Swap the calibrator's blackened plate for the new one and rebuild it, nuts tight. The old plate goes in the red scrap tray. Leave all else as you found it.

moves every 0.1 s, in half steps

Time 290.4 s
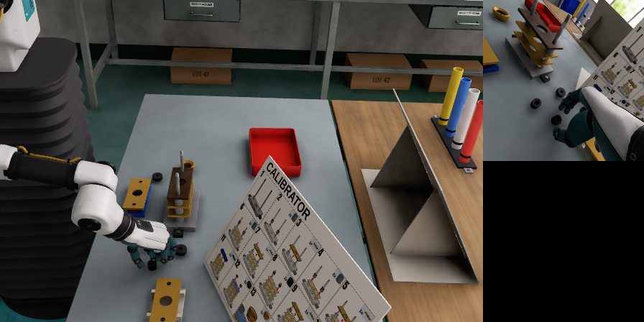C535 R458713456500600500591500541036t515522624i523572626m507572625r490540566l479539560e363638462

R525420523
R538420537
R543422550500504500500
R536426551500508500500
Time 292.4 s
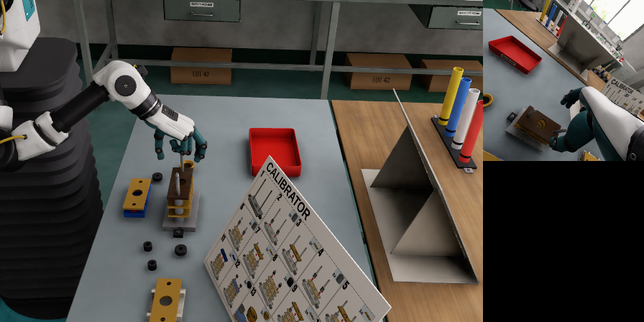C535 R469674503501600501600499501069t515504624i524588626m507588625r490540566l479539560e376664488

R495538522
R495550503
R496550500
R498544501
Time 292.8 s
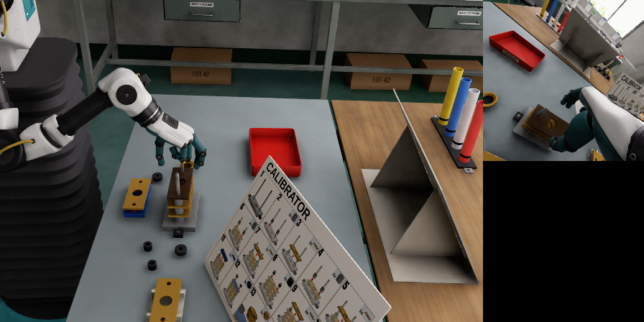C535 R469683505500600500600500499069t515504624i524588626m507588625r490540566l479539560e373670496

R499540503
R500532504
R499528503
R501524502
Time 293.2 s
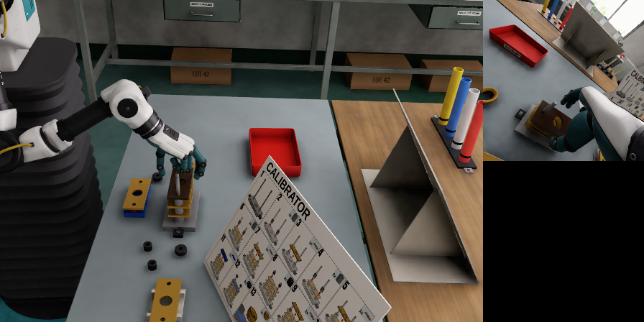C535 R469689505500600500600500499069t515504624i524588626m507588625r490540566l479539560e370672499

R500522500
R500518500
R501516502
R499510503
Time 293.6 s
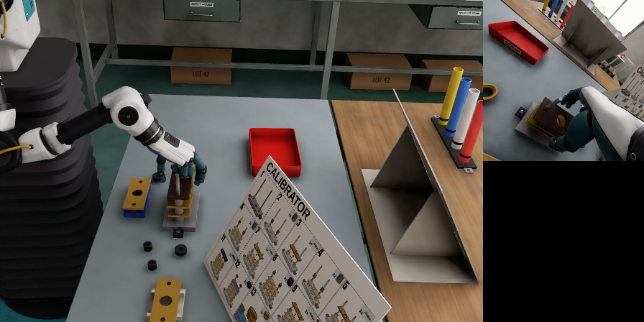C535 R469694505500600500600500499069t515504624i524588626m507588625r490540566l479539560e369672500

hold
hold
hold
Rt500505500i500497500m500495500
hold
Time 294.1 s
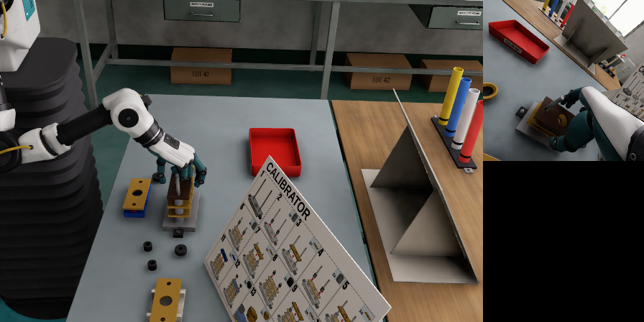C535 R469695505500600500600500499067t515505624i523588626m507588625r490540566l479539560e369673500

Rt500505500i500497500m500495500
Rt500504500i500497500m500495500
Rt500504500i500497500m500495500
Rt500504500i500496500m500495500
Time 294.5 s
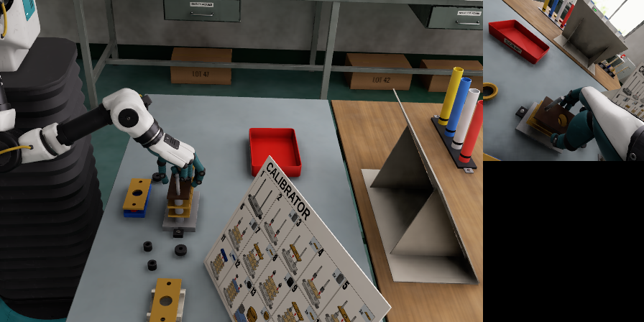C535 R469695505500600500600500499056t515511624i523583626m506581625r490540566l479539560e369673500

Rt500504500i500496500m500495500
Rt500504500i500496500m500501500
Rt500504500i500495500m500501500
Rt500499500i500495500
Rt501507499i500496499m500494499r500500499
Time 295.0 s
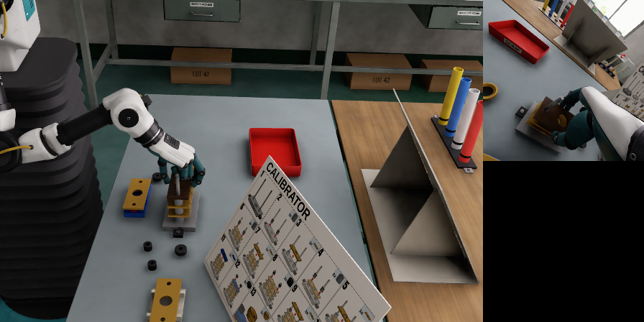C535 R469695505500600500600500499050t515514625i524579626m507580626r490540566l479539560e369673500

Rt502524495i499488498m499487497r500500497l500500498
Rt503539488i498481496m499480494
Rt504541486i498479495m499480493r500500497l501500497
Rt504542486i498477495m499478493r500500497
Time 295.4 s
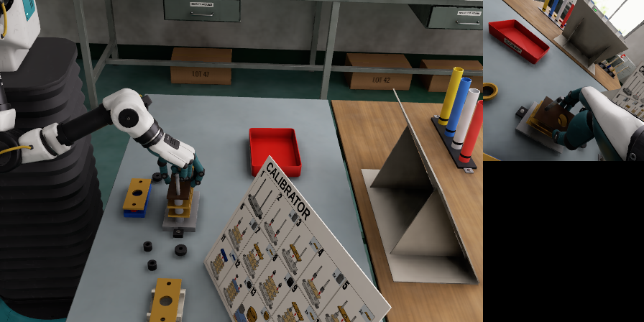C535 R469695505500600500600500499046t515517624i523578625m506578625r490540563l479539557e369673500

R501494502l501500497
R501490502r500500497
R501484502t504542485l500500498
R499478503m500479493r500501497l500500498
